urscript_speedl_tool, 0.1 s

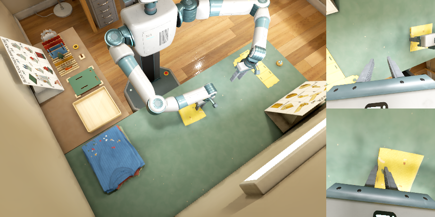R 263 1438 552, -9 100 -4, -89 -10 -45, 24. L 489 1279 698, -16 98 -7, -91 -17 -38, 50. Base. Camera 1452, 1 94 35, 100 -1 0

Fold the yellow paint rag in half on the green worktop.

speedl(in_tool([0.001, 0.011, 0.003, -0.03, -0.02, 0.00]), a=5) # right
rq_move(216) # right
speedl(in_tool([0.000, 0.000, 0.000, 0.00, 0.00, 0.00]), a=5) # left
rq_move(156) # left
set_base([0.000, 0.000, 0.00])
